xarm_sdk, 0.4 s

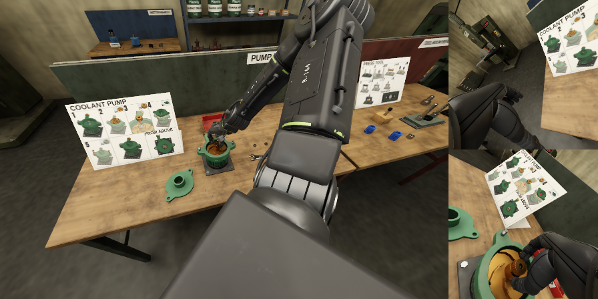R 388 -428 131, 0 0 -100, 99 -12 0, 34, tips 10 14 104, 16 61 105, 6 61 104, -8 34 50, -18 33 45. L 559 102 305, 0 0 -100, -100 0 0, 81, tips 13 10 103, 18 -89 104, 3 -90 105, -11 -90 102, -24 -88 86. Base. Head -56 48. Camera 98 -67 599, 38 -56 -74, -83 -56 0
right.set_servo_cartesian([388.3, -427.9, 131.0, -179.9, 0.0, 83.4])
right.set_gripper_position(358)
right.move_thumb(9.5, 14.2, 103.6)
right.move_index(15.8, 60.8, 105.0)
right.move_middle(6.0, 60.7, 104.5)
right.move_ring(-7.8, 33.5, 50.0)
right.move_little(-18.3, 33.3, 44.9)
left.set_servo_cartesian([559.0, 102.3, 305.1, 179.9, 0.1, -90.0])
left.set_gripper_position(850)
left.move_thumb(12.6, 10.3, 103.3)
left.move_index(17.7, -89.1, 104.2)
left.move_middle(3.3, -89.6, 105.2)
left.move_ring(-10.6, -90.1, 102.1)
left.move_little(-23.7, -87.9, 85.7)
base.move(0.0, 0.0, 0.0)
head.move(-55.6, 47.6)

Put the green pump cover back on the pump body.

right.set_servo_cartesian([388.9, -427.9, 137.0, -179.9, 0.0, 83.5])
right.set_gripper_position(408)
right.move_thumb(12.4, 14.0, 104.7)
right.move_index(19.7, 64.8, 105.1)
right.move_middle(6.0, 65.2, 105.2)
right.move_ring(-8.0, 32.7, 53.9)
right.move_little(-18.2, 33.1, 50.0)
left.set_servo_cartesian([559.2, 102.4, 305.1, 179.8, 0.1, -90.0])
base.move(0.0, -0.1, 0.0)
head.move(-55.5, 47.5)
